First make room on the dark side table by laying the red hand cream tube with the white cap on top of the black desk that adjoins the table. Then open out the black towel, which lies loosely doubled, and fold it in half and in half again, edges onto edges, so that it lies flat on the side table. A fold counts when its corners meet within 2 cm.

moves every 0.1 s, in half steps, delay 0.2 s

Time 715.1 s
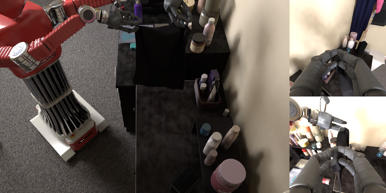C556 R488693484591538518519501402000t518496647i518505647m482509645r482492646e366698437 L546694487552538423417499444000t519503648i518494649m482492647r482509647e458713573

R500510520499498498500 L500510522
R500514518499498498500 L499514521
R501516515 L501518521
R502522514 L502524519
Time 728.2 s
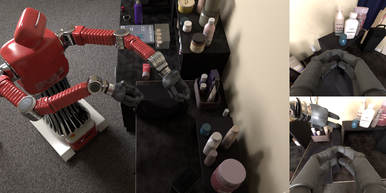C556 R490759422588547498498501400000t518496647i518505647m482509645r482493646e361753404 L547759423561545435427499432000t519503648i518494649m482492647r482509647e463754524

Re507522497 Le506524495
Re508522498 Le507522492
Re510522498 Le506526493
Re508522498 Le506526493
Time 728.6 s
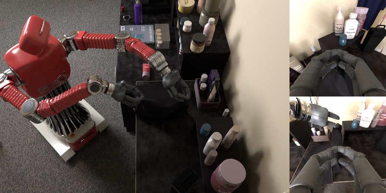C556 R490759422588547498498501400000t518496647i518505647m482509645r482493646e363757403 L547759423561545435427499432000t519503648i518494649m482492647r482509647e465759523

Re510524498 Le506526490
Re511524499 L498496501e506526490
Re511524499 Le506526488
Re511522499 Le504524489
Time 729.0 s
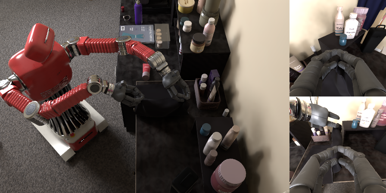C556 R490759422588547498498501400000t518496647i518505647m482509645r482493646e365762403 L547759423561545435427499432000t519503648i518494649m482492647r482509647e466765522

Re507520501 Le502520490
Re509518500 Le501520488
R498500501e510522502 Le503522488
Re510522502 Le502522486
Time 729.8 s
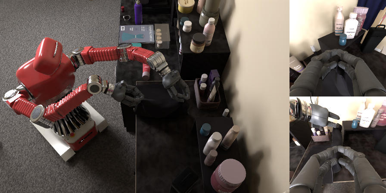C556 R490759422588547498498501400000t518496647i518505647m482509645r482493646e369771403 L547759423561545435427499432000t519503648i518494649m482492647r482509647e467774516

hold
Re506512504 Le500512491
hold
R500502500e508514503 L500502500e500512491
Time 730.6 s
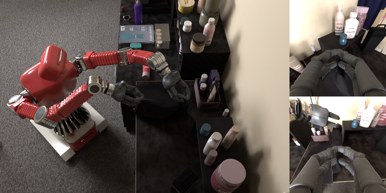C556 R490759422588547498498501400000t518496647i518505647m482509645r482493646e371776405 L547759423561545435427499432000t519503648i518494649m482492647r482509647e467779513

R498496501
hold
hold
hold
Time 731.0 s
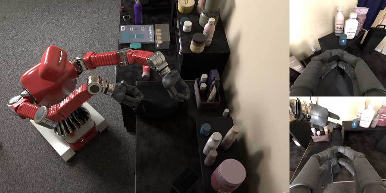C556 R490759422589546498498501400000t518496647i518505647m482509645r482493646e372776405 L547759423561545435427499432000t519503648i518494649m482492647r482509647e467779512

hold
hold
hold
hold
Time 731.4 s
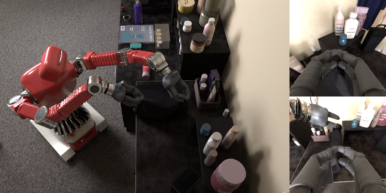C556 R490759422589546498498501400000t518496647i518505647m482509645r482493646e372776405 L547759423561545435427499432000t519503648i518494649m482492647r482509647e467779512

hold
hold
hold
hold
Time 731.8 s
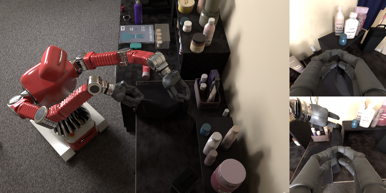C556 R490759422589546498498501400000t518496647i518505647m482509645r482493646e372776405 L547759423561545435427499432000t519503648i518494649m482492647r482509647e467779512

hold
hold
hold
hold
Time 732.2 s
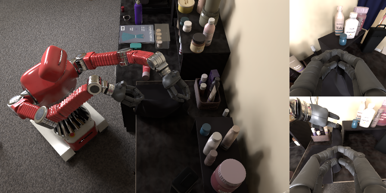C556 R490759422589546498498501400000t518496647i518505647m482509645r482493646e372776405 L547760423561545435427499432000t519503648i518494649m482492647r482509647e467779512

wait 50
R497502495 L497502495
R498510487 L496508486
R497516479500502500500 L496514478499498498500
R498520477500504500500 L497518475
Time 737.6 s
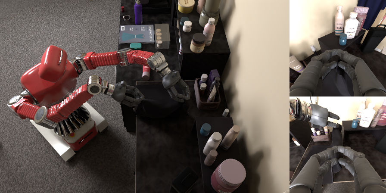C556 R490760422589546498498501400000t518496647i518505647m482509645r482493646e371777404 L547760422561545435427499432000t519503648i518494649m482492647r482509647e467780512

R497526475 L496522473497500499500
R496532469500504500500 L496528469496500497500
R498538463500504500500 L496536464
R499540461500504500500 L495536462496498497500
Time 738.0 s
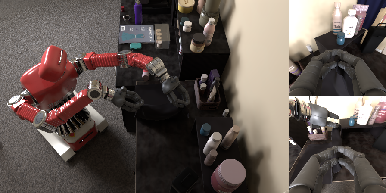C556 R490765416588546497496501400000t518496647i518505647m482509645r482493646e370780400 L546765417561544435427499431000t519503648i518494649m482492647r482509647e468782510

R497540461500504500500 L496538458
R497540461500504500500 L498540459498500496500
R497540466500504500500 L496540460498500496500
R497540466500506500500 L495538461496500497500
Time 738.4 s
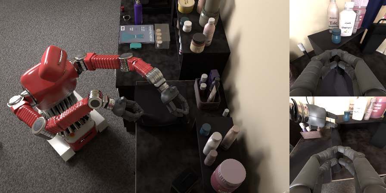C556 R490774408588546494492501400000t518496647i518505647m482509645r482493646e368786393 L546773408563542434428499430000t519503648i518494649m482492647r482509647e469787507

R495538462 L496538460496500497500
R495538462500504500500 L496538460496500495500
R496540464500504500500 L496540460
R498540468500504500500 L497540461496500497500
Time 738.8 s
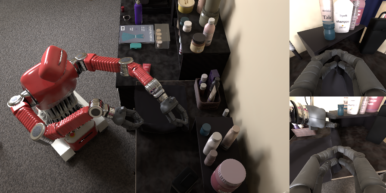C556 R489784399588547491489501401000t518496647i518505647m482509645r482493646e365792388 L545783398564539434428499430000t519503648i518494649m482492647r482509647e468792502

R497542466500504500500 L496538460496500497500
R495542467500504500500 L498538463
R497540470500504500500 L497536466499500498500
R499536470 L497532470498500496500
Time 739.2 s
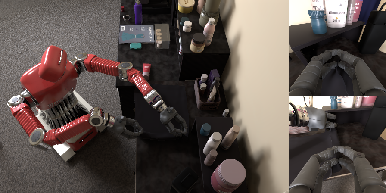C556 R489794391588546488486501401000t518496647i518505647m482509645r482493646e363798384 L545792389565536433428499430000t519503648i518494649m482492647r482509647e467796496

R501532473500502500500 L499530474
R500528476 L500526476
R498524481500502500500 L499522479
R498518487 L500518482
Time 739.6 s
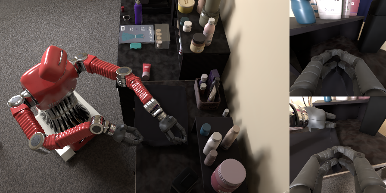C556 R489803385587547486484501401000t518496647i518505647m482509645r482493646e361803381 L545801382565535433428500430000t519503648i518494649m482492647r482509647e464800489

R498514492500502500500 L500512487497500499500
R498510492 L498510490
R498504496 L498506496
hold
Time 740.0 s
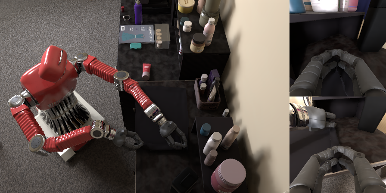C556 R489808381587547485483501402000t518496647i518505647m482509645r482493646e360806379 L545805378565534432428499431000t519503648i518494649m482492647r482509647e461802484

hold
hold
hold
hold
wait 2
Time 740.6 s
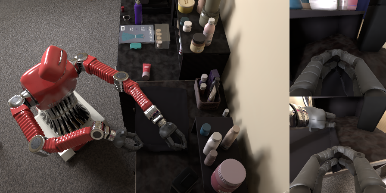C556 R489809380587547485483501402000t518496647i518505647m482509645r482493646e360806379 L545807377565534432428499431000t519503648i518494649m482492647r482509647e460803483

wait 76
R500488509 L500488509501500502500
R500478520 L500478520504500503500
R501468530499498503500 L500468533504502503500
R500466538499496503500 L499464540504502505500
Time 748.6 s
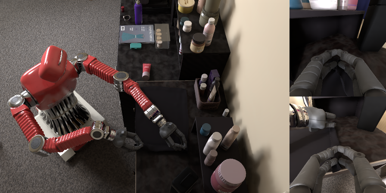C556 R489808381587547485483501402000t518496647i518505647m482509645r482493646e360806379 L545806378565535432428499430000t519503648i518494649m482492647r482509647e461802483

R498464543501496502500 L503466547505502506500
R495464546501496502500 L502468550507502506500
R498466552499494503500 L502470555507502506500
R497472555 L500474555504502505500
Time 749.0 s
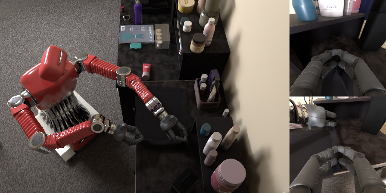C556 R489802388587548487485501401000t518496647i518505647m482509645r482493646e362802382 L546800386563539433427499431000t519503648i518494649m482492647r482509647e465799491

R497478555500496500500 L502478555504502505500
R500484551501494502500 L503482549504502505500
R498486538 L500486538504502505500
R498488529500496500500 L500490529
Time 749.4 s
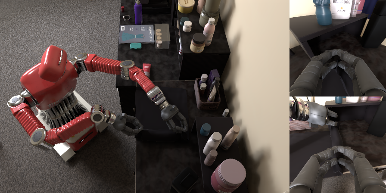C556 R488796400587549490488500401000t518496647i518505647m482509645r482493646e364798385 L546795398561544434427499432000t519503648i518494649m482492647r482509647e470797503

R499494516 L498494514
hold
hold
hold
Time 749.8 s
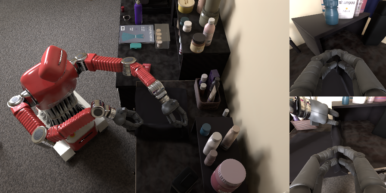C556 R489795407587550493491501400000t518496647i518505647m482509645r482493646e366796387 L546794404559547434426499433000t519503648i518494649m482492647r482509647e472796508

R498496501
R497486504 L497486504
R495468504e498478510 L495468504e492482497
R494450507499500498500e494460516 L494448505499500498500e484462494
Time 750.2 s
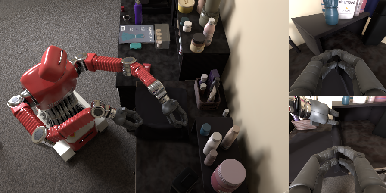C556 R489795407587550493491501400000t518496647i518505647m482509645r482493646e366796387 L546794404559547434426499433000t519503648i518494649m482492647r482509647e472796508

R494438505e493448519 L494436505e478448491
R498444501e496452520 L497442504e474448483
R502454499e496456520 L502456499e475452481
R500458500e495456518 L501458497e475452481
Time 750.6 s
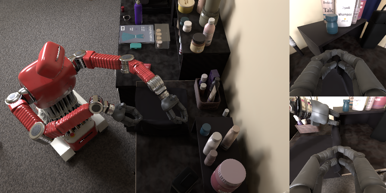C556 R488784408587549493491500400000t518496647i518505647m482509645r482493646e365788389 L545783405560546434426499433000t519503648i518494649m482492647r482509647e469788507

R500466500e496462515 L499468498500500500500e476458482
R503486496501500502500e499476512 L504490498e484474485
R503502496 L504504498
L502504499501500502500
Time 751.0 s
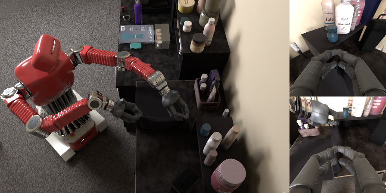C556 R488776407587549493491501400000t518496647i518505647m482509645r482493646e363778393 L546775404559546434426499433000t519503648i518494649m482492647r482509647e463778503

hold
hold
L495490503499500498500
L498496501
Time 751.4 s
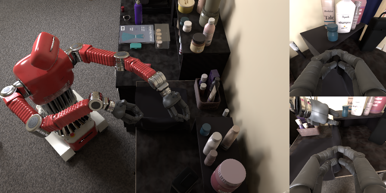C556 R489777407586550493491501400000t518496647i518505647m482509645r482493646e364778394 L547776404559547434426499433000t519503648i518494649m482492647r482509647e462777501

hold
hold
hold
hold
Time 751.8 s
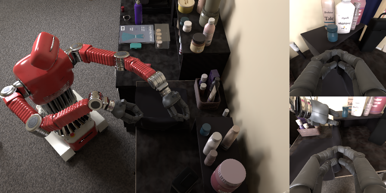C556 R489776407586550493491501400000t518496647i518505647m482509645r482493646e363777394 L547776404559547434426499433000t519503648i518494649m482492647r482509647e463777502

hold
hold
R498496501
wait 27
R499496503 L497496504
R498494510 L500494513502500499500
R497492521498500501500 L500494524503502501500
R498492532 L498492534503502501500
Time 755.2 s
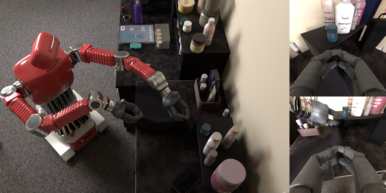C556 R489776407586550493491501400000t518496647i518505647m482509645r482493646e363777394 L546776404559547434426499433000t519503648i518494649m482492647r482509647e463777502

R498492538 L497494541503502501500
R499492545501498502500 L499494549504502503500
R498492552 L501494557504504503500
R497494555 L500494560502504504500
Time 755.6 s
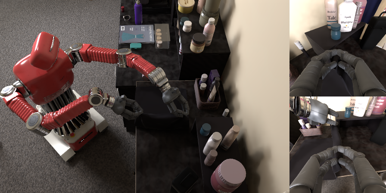C556 R488775413586550492491500400000t518496647i518505647m482509645r482493646e364776396 L546775411558548435425500434000t519503648i518494649m482492647r482509647e466777510

R498498556498498501500 L500498562502504504500
R499504558499498503500 L500504562
R499508558501498502500 L499510563503504501500
R500514555501498502500 L497514559
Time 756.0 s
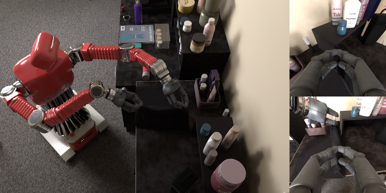C556 R488775424586551494493500400000t518496647i518505647m482509645r482493646e367774399 L547775423556551434424500435000t519503648i518494649m482492647r482509647e470779522

R499520554 L499516558501504502500
R500524555 L501520557501504502500
R498526552 L501524557
R498530552 L501528553501504502500
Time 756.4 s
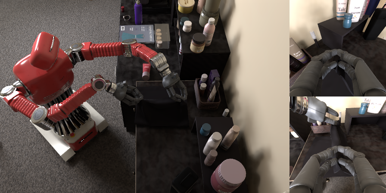C556 R488779436585552495494500400000t518496647i518505647m482509645r482493646e370774403 L547779436554552434422500437000t519503648i518494649m482492647r482509647e473783536

R501532553 L502534550
R501536548 L500538547503504501500
R498540547 L501540548503504501500
R498540543 L500536547
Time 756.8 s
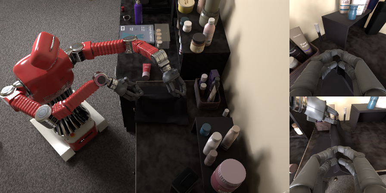C556 R489786448585552495494500400000t518496647i518505647m482509645r482493646e373776406 L547786448552553433421500439000t519503648i518494649m482492647r482509647e474788548

R498536538 L499534540500502500500
R498532534 L497530537
R498528529 L498528534501502502500
R499524527 L498526529
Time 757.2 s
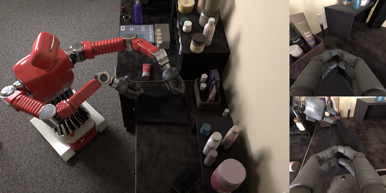C556 R489795457585552495494500400000t518496647i518505647m482509645r482493646e376780409 L547795457550554432420500441000t519503648i518494649m482492647r482509647e472793559

R498522523 L497524526500502500500
R498518519 L497520521
R497516517 L498516519500502500500
R498514514 L500514518
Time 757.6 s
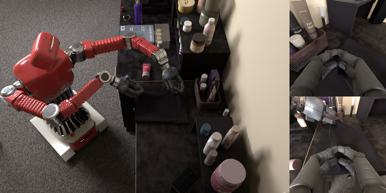C556 R489802463585552495494500400000t518496647i518505647m482509645r482493646e378783412 L547802464549554432419500441000t519503648i518494649m482492647r482509647e471796566

R499510512 L500510513
hold
L499498503
hold
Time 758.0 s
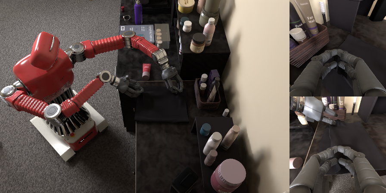C556 R489805466585552495494500400000t518496647i518505647m482509645r482493646e379784413 L547805467549554431418500442000t519503648i518494649m482492647r482509647e470798569

R500498500
hold
hold
hold
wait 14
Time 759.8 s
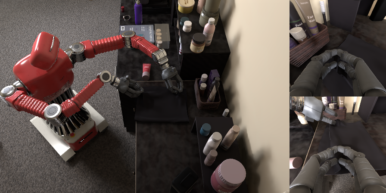C556 R489806466585552495494500400000t518496647i518505647m482509645r482493646e379785413 L547806468549554431418500442000t519503648i518494649m482492647r482509647e470798569

hold
hold
hold
hold
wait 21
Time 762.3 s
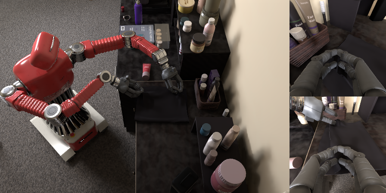C556 R489806466585552495494500400000t518496647i518505647m482509645r482493646e379785413 L547806468549554431418500442000t519503648i518494649m482492647r482509647e470798569

hold
hold
hold
hold
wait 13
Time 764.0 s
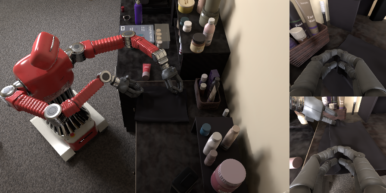C556 R489806466585552495494500400000t518496647i518505647m482509645r482493646e379785413 L547806468549554431418500442000t519503648i518494649m482492647r482509647e470798569

hold
hold
hold
hold
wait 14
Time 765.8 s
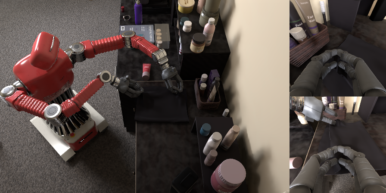C556 R489806466585552495494500400000t518496647i518505647m482509645r482493646e379785413 L547806468549554431418500442000t519503648i518494649m482492647r482509647e470798569

hold
hold
hold
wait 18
R498500505 L500500504
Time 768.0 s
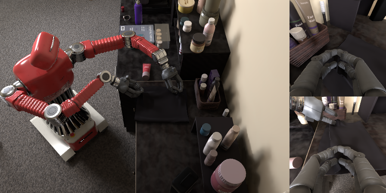C556 R489806466585552495494500400000t518496647i518505647m482509645r482493646e379785413 L547806468549554431418500442000t519503648i518494649m482492647r482509647e470798569

R497504508 L500504509500502500500
R498508510500502500500 L500508513
R498510510500504500500 L501510515500504500500
R496512511500504500500 L501512515
R495512513500504500500 L501514515499504498500
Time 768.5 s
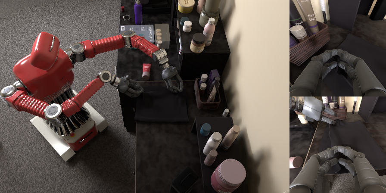C556 R488807467585552494493500400000t518496647i518505647m482509645r482493646e380785414 L547807469548554431418500443000t519503648i518494649m482492647r482509647e469798571

R497512512 L498514514499506498500e494498516
R498510510500502500500 L500512513
R498508505 L501508511500504500500
R498506505500502500500 L500508509
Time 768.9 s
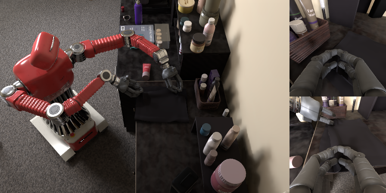C556 R488810469585552492491500400000t518496647i518505647m482509645r482493646e381787416 L547811472546554429416500446000t519503648i518494649m482492647r482509647e468799574

R498506505 L502506508500502500500
R498504505 L500502504500502500500
R497502504 L499500503
hold
